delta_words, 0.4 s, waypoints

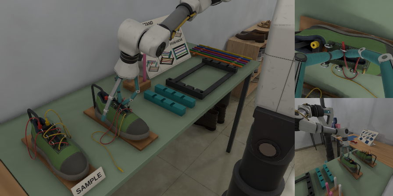R -98 502 747, -19 96 19, 51 26 -82, 74, tips 0 -8 199, 7 5 200, -98 57 192. Camera 1419, 0 54 84, 100 -1 0

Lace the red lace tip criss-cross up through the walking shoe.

R near 1 ccw 3 open 3t500497501i501500500m500500500
